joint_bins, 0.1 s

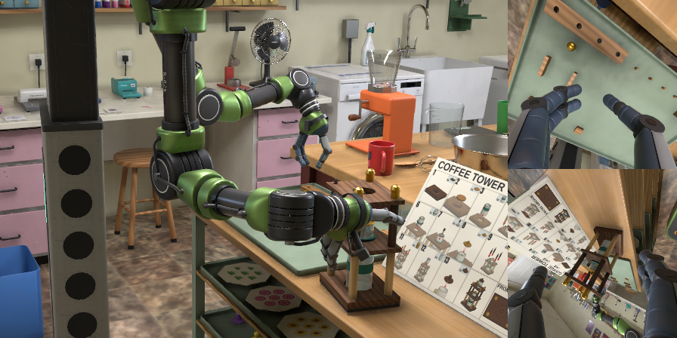R joints 71 -6 104 82 -88 133, 379 -441 226, 57 54 -62, -81 22 -55, 126, tips 0 -75 146, 12 74 147, -12 74 147. L joints 22 19 81 38 -89 108, 588 353 150, -1 0 -100, 61 -80 0, 30, tips 0 24 146, 12 -23 147, -12 -23 146. Torso joints 710. Base. Camera -198 -1606 725, 28 92 -27, 96 -29 2

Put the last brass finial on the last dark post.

128 128 128 128 128 128 255 128 128 128 128 128 128 128 128 128 133 134 116 127 132 124 59 128 128 128 128 128 128 128 128 128 128 128 128 128
